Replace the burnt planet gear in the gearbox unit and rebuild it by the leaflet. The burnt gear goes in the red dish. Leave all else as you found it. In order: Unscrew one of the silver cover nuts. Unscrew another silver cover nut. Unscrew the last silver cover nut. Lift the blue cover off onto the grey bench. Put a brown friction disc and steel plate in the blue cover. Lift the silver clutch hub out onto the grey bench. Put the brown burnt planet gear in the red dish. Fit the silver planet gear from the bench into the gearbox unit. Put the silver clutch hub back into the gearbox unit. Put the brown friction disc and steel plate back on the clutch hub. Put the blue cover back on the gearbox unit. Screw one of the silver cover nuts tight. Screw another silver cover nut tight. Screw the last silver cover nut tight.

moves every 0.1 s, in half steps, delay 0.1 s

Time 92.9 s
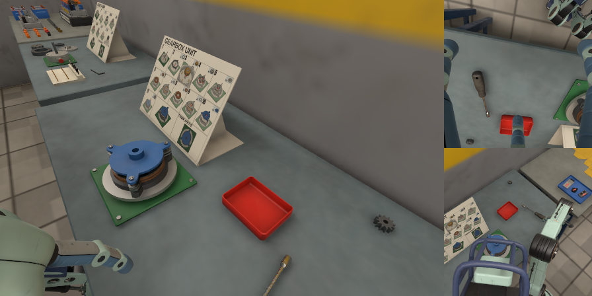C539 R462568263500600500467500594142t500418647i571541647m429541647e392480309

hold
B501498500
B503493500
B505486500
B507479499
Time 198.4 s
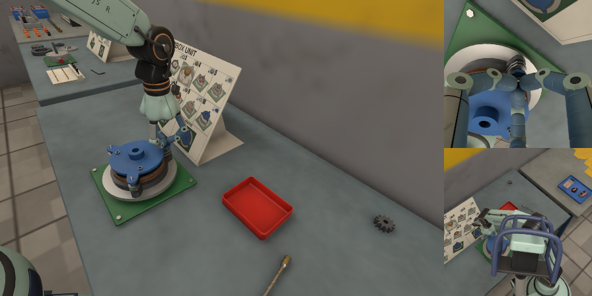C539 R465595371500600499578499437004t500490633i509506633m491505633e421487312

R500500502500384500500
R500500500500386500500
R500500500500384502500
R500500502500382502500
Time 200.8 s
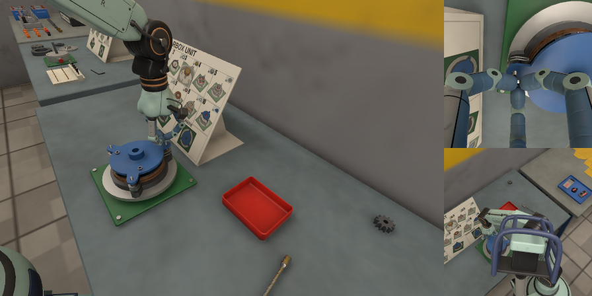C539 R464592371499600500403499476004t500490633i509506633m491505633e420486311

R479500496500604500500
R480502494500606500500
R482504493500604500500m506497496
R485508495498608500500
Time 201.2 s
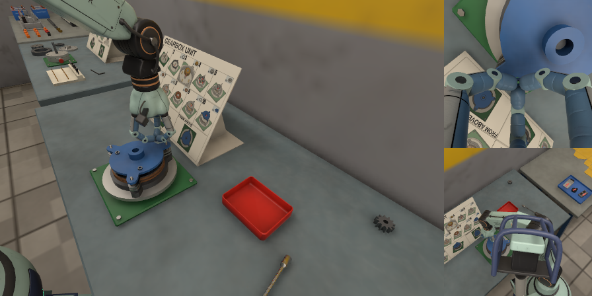C539 R460592370500600501414500551004t500490633i509506633m491505633e417484309

R489514496498586500500
R493520497500546500500
R498518498500518500500
Ri495497496m505497496
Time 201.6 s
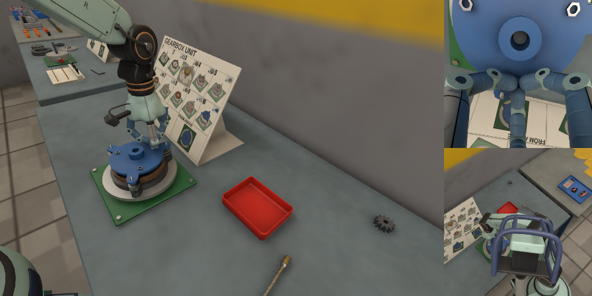C539 R458595369500600500458500591004t500490633i509506633m491505633e417484309

Rt500504498i495497497m504498497
hold
Rm505498497
Rt500502499i498498499m502499499
Rt500499500i500499500m500499500
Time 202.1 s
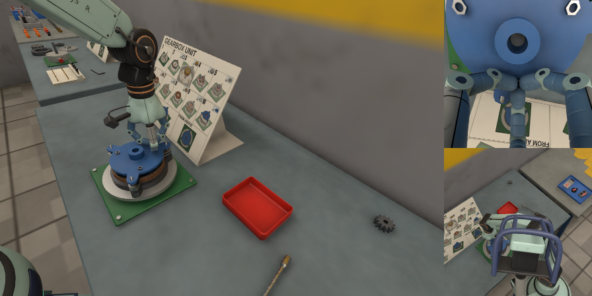C539 R458596369500600500460500592004t500490633i509506633m491505633e417484309

Rt500497500i502501500m498501500
Rt500495500i504502500m496502500
Rt500490500i510506500m490506500
Rt500480500i518510500m482511500
Rt500481502i517510502m483511502
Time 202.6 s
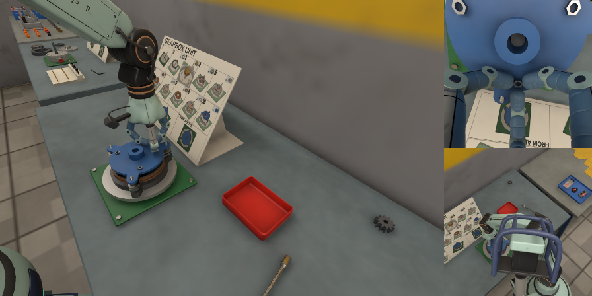C539 R458596369500600500460500592017t500483633i514509633m486508633e417485309

hold
Ri506503501
hold
R500488500502494500500m499500500
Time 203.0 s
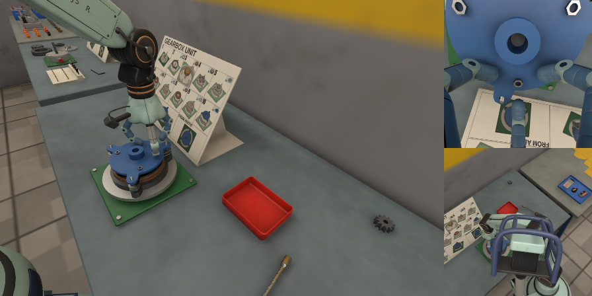C539 R458596369500600500460500592051t500466635i529517635m471517635e417485309

R500468500502480500500
R496456491500464500500
R488456480500452500500
R477472466500440500500
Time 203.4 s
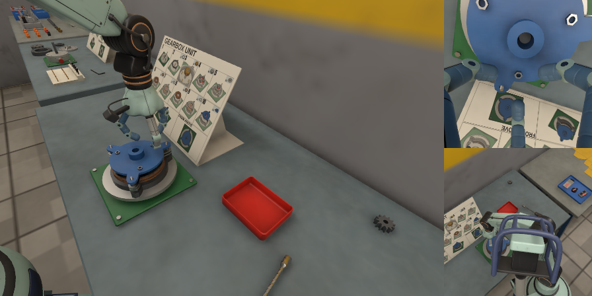C539 R457589367500600500443500582052t500466635i529517635m471517635e415483306

R466496452498430500500
R467518457498434500500
R479534476500446500500
R490538492500464500500
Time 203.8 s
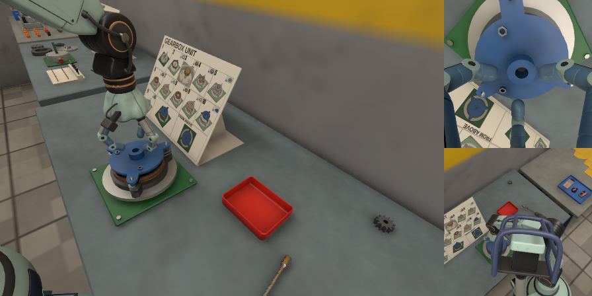C539 R451589359500600500412500547052t500466635i529517635m471517635e410480298

R497532496
R498520498
hold
hold
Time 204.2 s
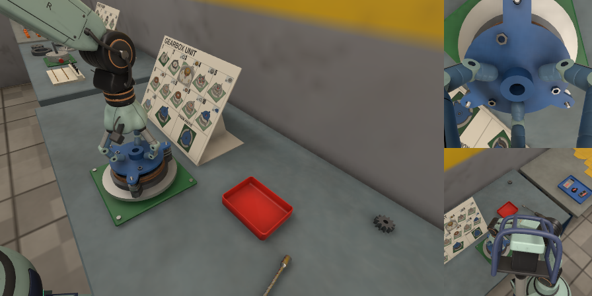C539 R450595358500600500407500537052t500466635i529517635m471517635e411480300

hold
Rt500505498i496498498m504498498
hold
Ri496498498m504498498
Ri497498499m503498499
Ri495497499m505497499
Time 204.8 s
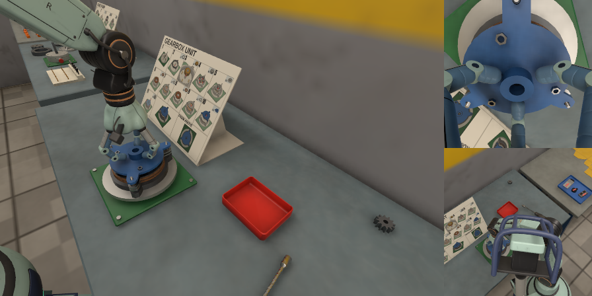C539 R450595358500600500407500537044t500471633i526515633m474515633e411480300

Rt500498500i496497500
Rt500496501i496498500m505497500
Ri496498500m504497500
Rt500501500i499500500m500499500
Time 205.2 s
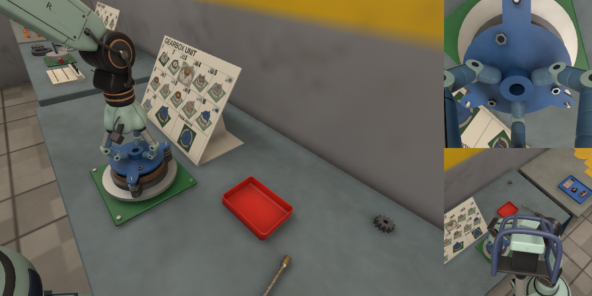C539 R450595358500600500407500537038t500470633i522513633m478513632e411480300

Rt500508497i495497497m505497497
Rt500513494i489494493m511494493
Rt500516491i482490487m518490487
Rt500513493i482490487m518490487
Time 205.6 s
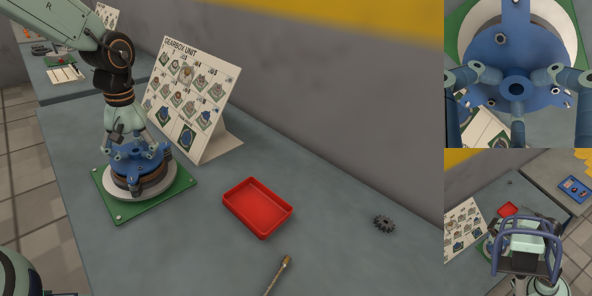C539 R450595358500600500407500537032t500474632i520512632m480511632e411480300

hold
R502496500
R504490499
R504484501
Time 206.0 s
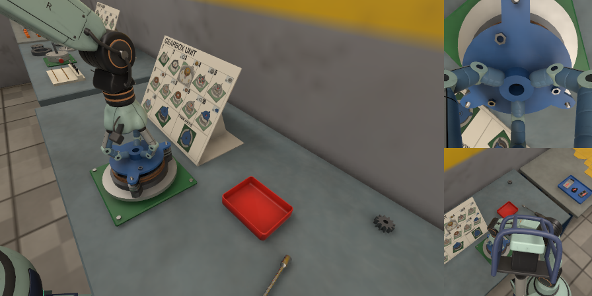C539 R450595358500600500407500537031t500475632i519512632m480511632e411480300

R504480501
R504480501
R502480502
R504474499
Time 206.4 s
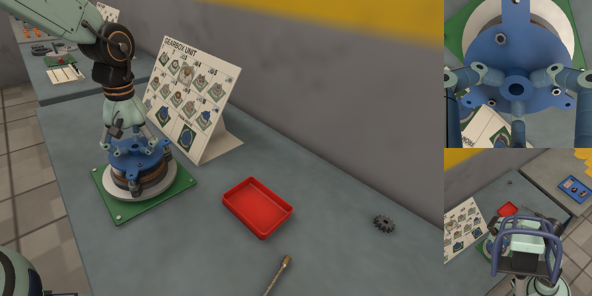C539 R450591358500600500407500537031t500475632i520512632m480512632e410480299

R505462495
R514454475
R531454447
R548460423
